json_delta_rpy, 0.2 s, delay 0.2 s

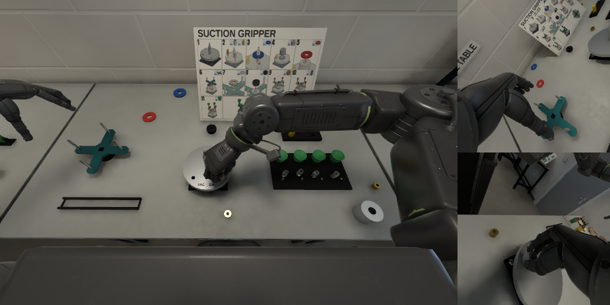R 318 23 77, 3 4 -100, -51 86 2, 15, tips 13 25 104, 20 51 105, 5 54 105, -9 36 47, -18 35 43. L 382 398 222, 0 0 -100, -90 43 0, 81, tips 13 10 103, 18 -89 104, 3 -90 105, -11 -90 102, -24 -88 86. Base. Head 0 57. Camera 122 2 496, 54 0 -84, 0 -100 0

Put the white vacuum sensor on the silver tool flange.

{"right": {"position": {"x": 0.0, "y": 0.0, "z": -1.7}, "grip": 0.01, "thumb": {"thumb_x": -1.9, "thumb_y": -0.5, "thumb_z": 0.0}, "index": {"index_x": 0.6, "index_y": 1.2, "index_z": 0.7}}}
